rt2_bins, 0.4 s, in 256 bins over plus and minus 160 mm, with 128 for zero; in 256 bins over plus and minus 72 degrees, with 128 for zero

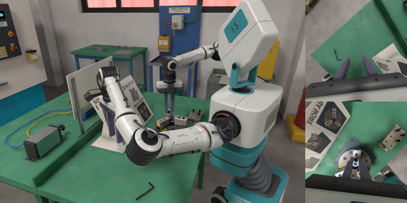R 429 31 137, 0 0 -100, -65 -76 0, 22. L 379 441 198, 0 0 -100, 99 -16 0, 50. Base. Camera -234 885 697, 61 -67 -42, -74 -67 -2

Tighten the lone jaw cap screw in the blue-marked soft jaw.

0 128 128 128 128 128 213 212 128 128 128 128 128 128 156 128 128 128
